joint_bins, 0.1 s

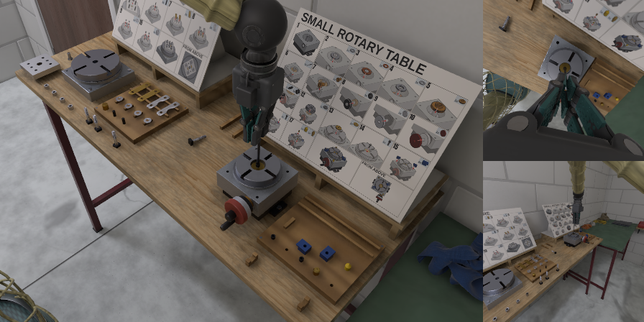R joints 127 -11 -55 98 -126 64 -74, 699 -542 1067, 0 1 -100, 13 -99 -1, 5. Torso joints 656. Base. Camera 181 -946 1650, 53 45 -71, 65 -76 0

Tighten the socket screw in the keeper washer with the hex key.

128 128 128 128 128 128 128 0 128 128 128 128
